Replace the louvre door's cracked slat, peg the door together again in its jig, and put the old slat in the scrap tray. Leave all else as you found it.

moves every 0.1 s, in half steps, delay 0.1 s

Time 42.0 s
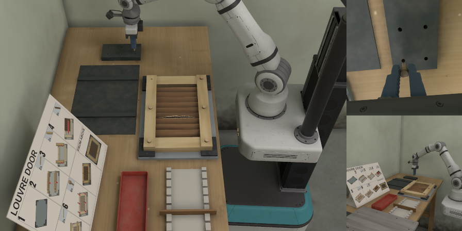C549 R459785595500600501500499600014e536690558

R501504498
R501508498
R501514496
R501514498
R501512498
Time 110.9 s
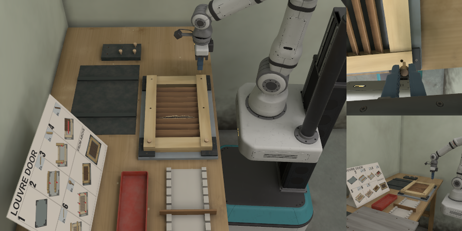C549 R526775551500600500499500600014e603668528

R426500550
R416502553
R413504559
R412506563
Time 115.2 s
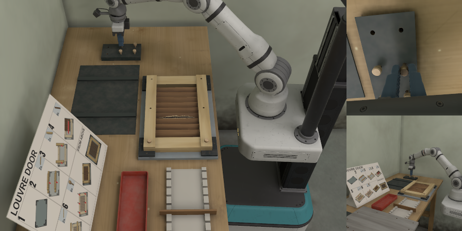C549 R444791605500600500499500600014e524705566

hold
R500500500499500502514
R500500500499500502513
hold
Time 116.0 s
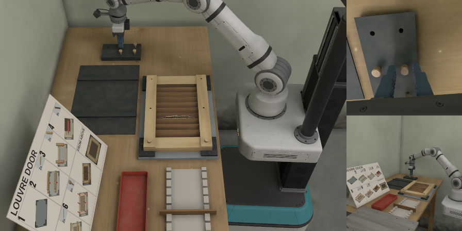C549 R444791605499600500499500600027e524705566

R500492500
R500484500
R500472500
R500464500500500500474
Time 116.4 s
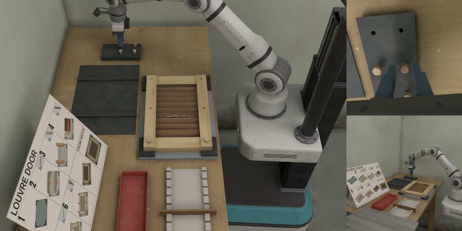C549 R444789605499600500499500600027e524705566

R502454499
R507452491
R525466470
R544488448
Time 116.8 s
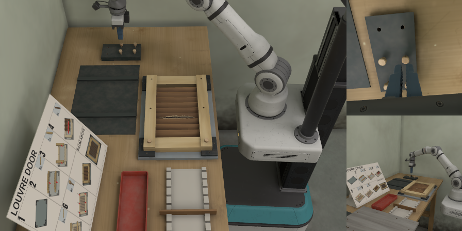C549 R445781604499600500499500600002e526702564

R559500429
R565502423
R566500419
R567496417
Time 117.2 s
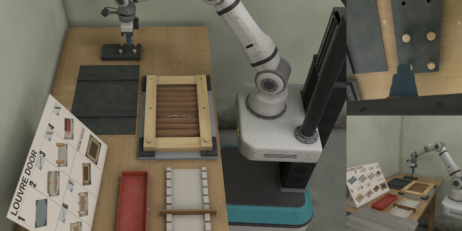C549 R457781590499600500499500600000e535691557

R567496417
R566498419
R564502418
R563504418
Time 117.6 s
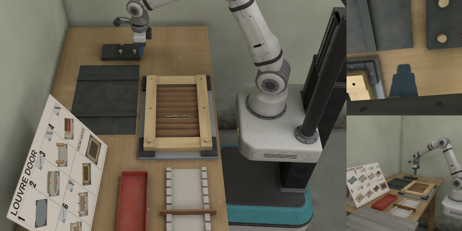C549 R470780574499600501499499600000e547680547

R560502419
R557500423
R550500431
R543502442
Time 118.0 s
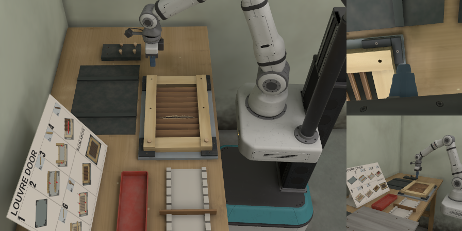C549 R482781558499600501499499600000e558674540

R535506456
R526510468
R518514480
R511520489
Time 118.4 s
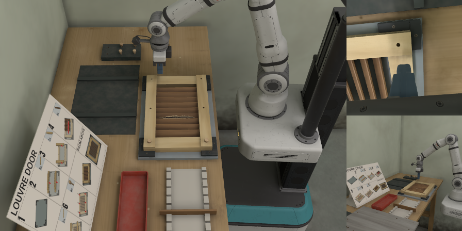C549 R488782549499600501499499600000e564672536

R505526495
R502530499
R498526499
R494518500
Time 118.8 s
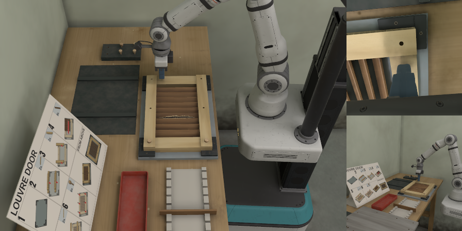C549 R490788548499600500499500600000e563672536

R490510499
R490504499
R492500500
hold
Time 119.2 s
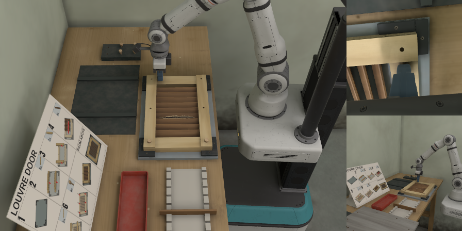C549 R488790548499600500499500600000e560673536

hold
hold
R498500499
R496502501
R491502502
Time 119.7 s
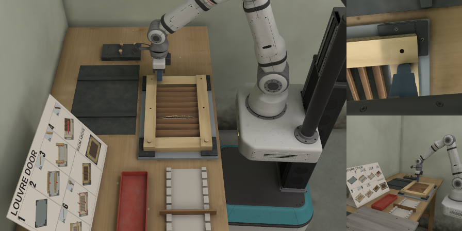C549 R487790548499600500499500600000e560674536

R491502502
R491500502
R491500502
R492498500
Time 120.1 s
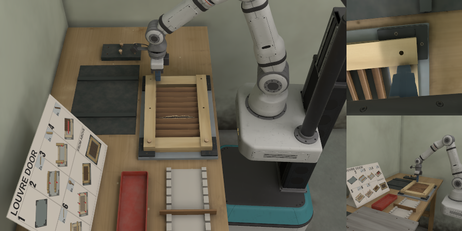C549 R486790549499600500499500600000e558674537

R492500500
hold
R498500499
hold
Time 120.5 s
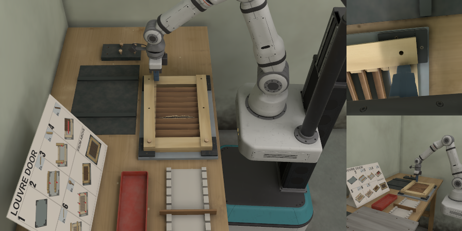C549 R484790548499600500499500600000e557675537

hold
R494500500
R487498503
R483498501
R481500501
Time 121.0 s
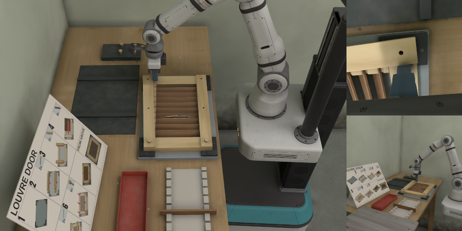C549 R483790549499600500499500600000e556675537

R481500501
R479500500
R481500501
R482502499
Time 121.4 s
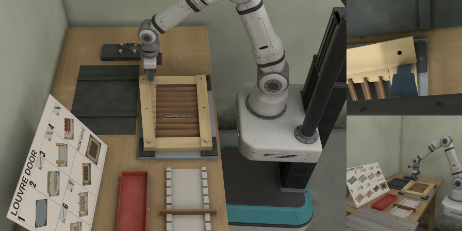C549 R479790549499600500499500600000e553676537

R488500499
hold
hold
R500500500
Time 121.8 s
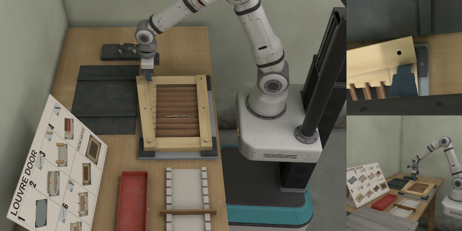C549 R477790549499600500499500600000e551677537

hold
R502498501
R510496501
R519496499
R530496498
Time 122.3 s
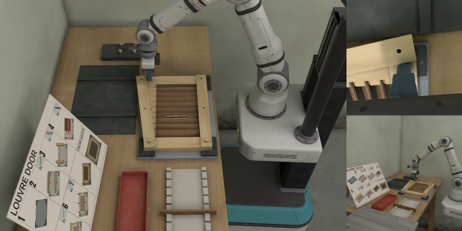C549 R478790549499600500499500600000e552677537

R540496499
R549496501
R558496502
R566498502
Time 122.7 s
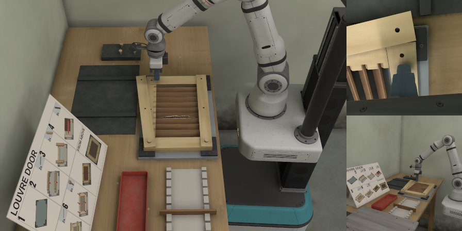C549 R486789549499600500499500600000e558674537

R570500501
R570500501
R569500499
R569498499
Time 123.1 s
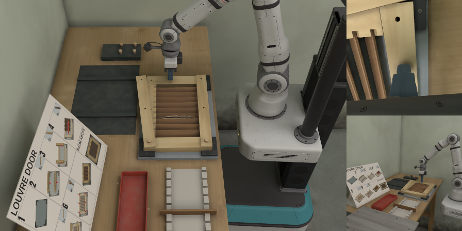C549 R500789549499600500499500600000e569671535

R563496499
R554496501
R541500501
R533504501
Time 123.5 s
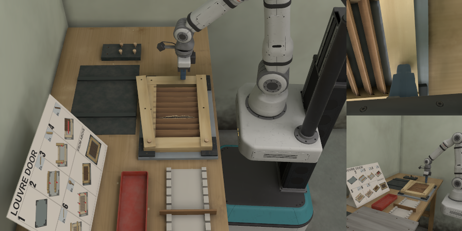C549 R512788549499600500499500600000e579668534

R527506499
R525506499
R523504498
R519504499
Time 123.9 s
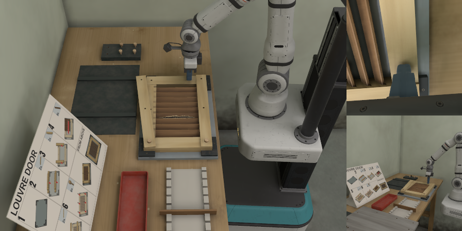C549 R518790549499600500499500600000e584668533

R513502499
hold
hold
hold
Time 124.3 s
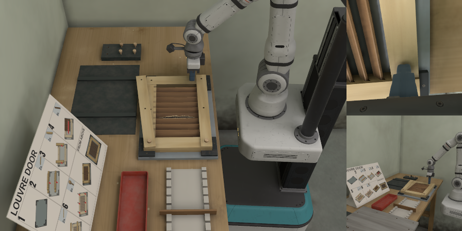C549 R520790548499600500499500600000e586668533

R506500502
R510498501
R515498500
R515500498
R517502499
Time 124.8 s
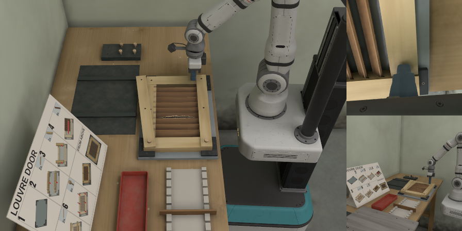C549 R521790549499600500499500600000e587668532

R518500501
R518500501
R518500501
R518500501
